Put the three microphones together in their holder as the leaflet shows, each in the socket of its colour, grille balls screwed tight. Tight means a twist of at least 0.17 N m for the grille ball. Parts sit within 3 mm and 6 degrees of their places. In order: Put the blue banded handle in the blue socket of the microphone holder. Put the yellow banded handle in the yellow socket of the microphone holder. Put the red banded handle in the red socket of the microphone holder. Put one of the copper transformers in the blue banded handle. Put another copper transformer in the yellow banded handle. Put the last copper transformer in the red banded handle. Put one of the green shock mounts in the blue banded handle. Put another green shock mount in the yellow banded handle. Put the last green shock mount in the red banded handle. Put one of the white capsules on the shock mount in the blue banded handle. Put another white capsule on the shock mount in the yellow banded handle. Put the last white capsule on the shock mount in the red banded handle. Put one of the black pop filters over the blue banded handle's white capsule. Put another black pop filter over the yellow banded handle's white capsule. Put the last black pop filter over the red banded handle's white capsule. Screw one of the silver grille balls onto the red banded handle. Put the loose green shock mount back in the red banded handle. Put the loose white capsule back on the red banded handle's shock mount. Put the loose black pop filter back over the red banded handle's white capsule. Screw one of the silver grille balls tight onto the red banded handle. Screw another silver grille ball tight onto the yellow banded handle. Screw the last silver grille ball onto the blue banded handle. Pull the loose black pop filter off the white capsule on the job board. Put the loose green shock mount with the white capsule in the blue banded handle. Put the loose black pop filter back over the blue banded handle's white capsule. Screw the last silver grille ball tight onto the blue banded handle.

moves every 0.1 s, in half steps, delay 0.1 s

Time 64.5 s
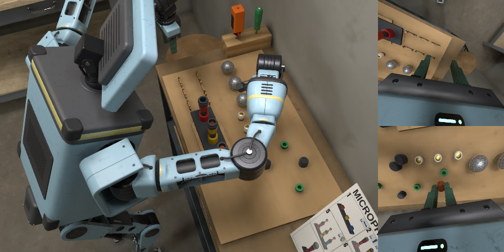C556 R537789464501600500462501593018e521746390 L463771522500600500454500589050e399717565

R401466522e497484512
R399466524e496484520
R399468524e495486526
R401466524e493484529
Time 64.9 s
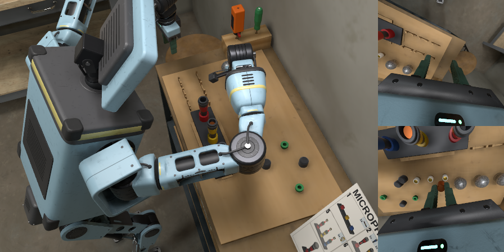C556 R516782469501600499462501593018e520742394 L463771522500600501454500589050e399717565

R405468523e491480533
R414474520e488476537
R428484515500500502500e489472527
R457492510e493476513
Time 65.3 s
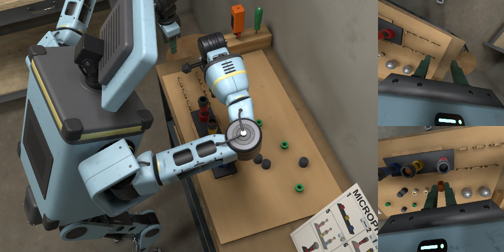C556 R497776473500600499462501593018e518736402 L463771522500600501454500589050e399717565

R481502504e495482506
R494506501
hold
hold
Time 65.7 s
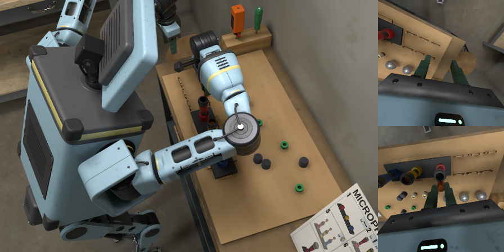C556 R494776474500600499462500593018e517734402 L463771522500600501454500589050e399717565

hold
R492504495
R485508490
R485512492
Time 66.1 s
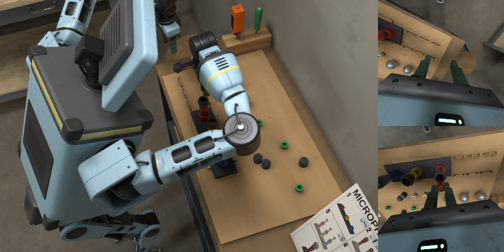C556 R493777473500600499462500593018e517735402 L463771522500600501454500589050e399717565

R488514495
R492514497
R498512498
R500512500
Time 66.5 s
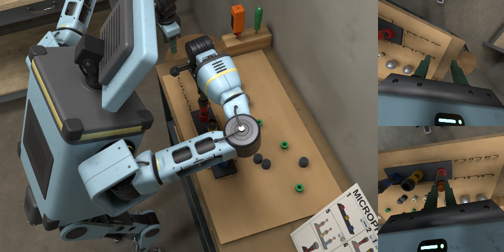C556 R491780472500600499462501593018e518736402 L463771522500600501454500589050e399717565

R500512500
R500516500
R500520500
R500514500
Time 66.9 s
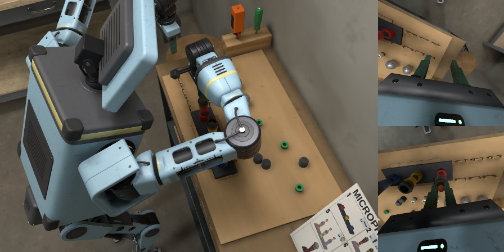C556 R491784472500600499462501593018e518738402 L463771522500600501454500589050e399717565

hold
R500500500
hold
R500500500500500500520
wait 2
